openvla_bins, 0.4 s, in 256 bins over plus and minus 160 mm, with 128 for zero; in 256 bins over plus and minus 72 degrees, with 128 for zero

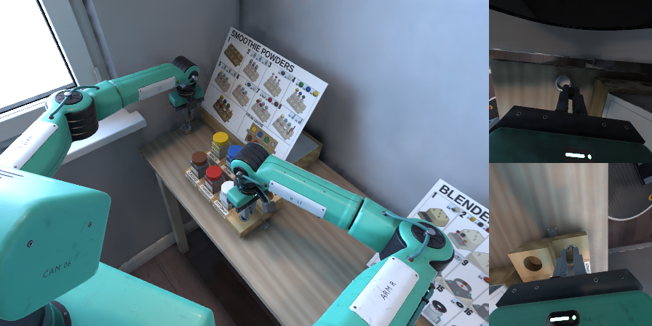R 10 136 871, -2 66 75, -77 47 -43, 11. L -207 -171 1152, -9 58 81, 82 -42 39, 8. Base. Camera 1624, 2 -66 -75

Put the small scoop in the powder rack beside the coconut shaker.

128 130 130 128 128 128 20 128 128 128 128 128 128 14 128 128 128
